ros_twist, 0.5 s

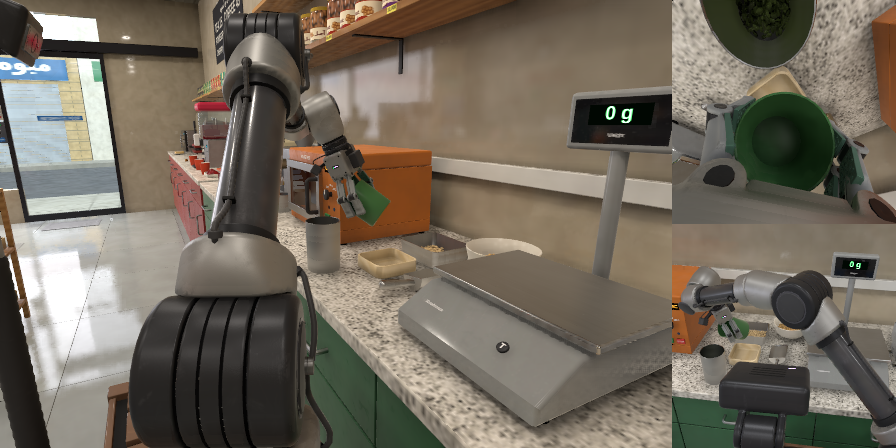R 698 475 1053, 38 -15 -91, 76 61 22, 81. Camera 215 -398 1255, 41 88 -25, 90 -43 -1

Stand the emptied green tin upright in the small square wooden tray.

twist: {linear: {x: 0.040, y: -0.022, z: -0.017}, angular: {x: 0.48, y: 0.48, z: -0.22}}
gripper: {position: 0.072}
